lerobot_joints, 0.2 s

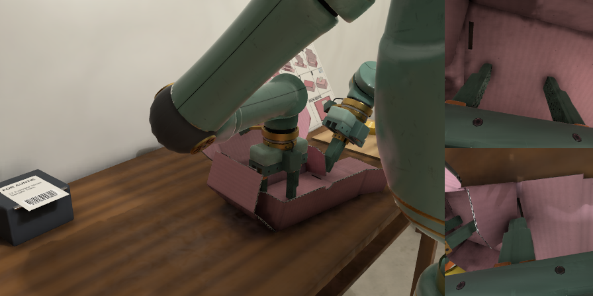R joints 15 -5 -11 88 72 -116 46, 397 -34 32, -8 57 -82, 12 -81 -58, 0. L joints 39 32 -72 103 75 -103 107, 350 131 15, 0 0 -100, 15 -99 0, 69. Torso joints 390. Base. Camera -317 619 463, 81 -44 -38, -48 -88 0
{"right_j1.pos": 14.6, "right_j2.pos": -4.7, "right_j3.pos": -11.0, "right_j4.pos": 87.6, "right_j5.pos": 71.6, "right_j6.pos": -116.4, "right_j7.pos": 45.9, "right_grip.pos": 0, "left_j1.pos": 39.3, "left_j2.pos": 32.0, "left_j3.pos": -72.4, "left_j4.pos": 103.4, "left_j5.pos": 74.6, "left_j6.pos": -103.4, "left_j7.pos": 106.6, "left_grip.pos": 63, "t1.pos": 390.5, "forward.pos": 0.0, "left.pos": 0.0, "turn_left.pos": 0.0}

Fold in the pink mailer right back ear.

{"right_j1.pos": 14.5, "right_j2.pos": -5.2, "right_j3.pos": -12.0, "right_j4.pos": 88.0, "right_j5.pos": 70.3, "right_j6.pos": -116.7, "right_j7.pos": 47.2, "right_grip.pos": 0, "left_j1.pos": 38.5, "left_j2.pos": 31.6, "left_j3.pos": -72.6, "left_j4.pos": 101.7, "left_j5.pos": 73.1, "left_j6.pos": -101.6, "left_j7.pos": 105.1, "left_grip.pos": 63, "t1.pos": 389.8, "forward.pos": 0.0, "left.pos": 0.0, "turn_left.pos": 0.0}
